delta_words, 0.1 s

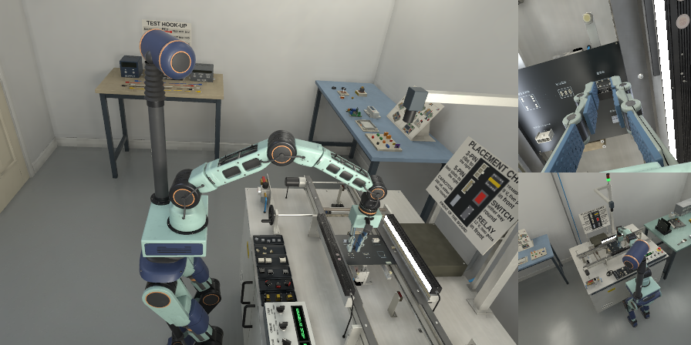R 447 914 979, -1 100 4, -99 -1 -10, 19. Base. Camera 1066, 5 53 85, 100 -9 0

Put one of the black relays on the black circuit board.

R right 1 down 16 tipaway 0 close 10 B500500500
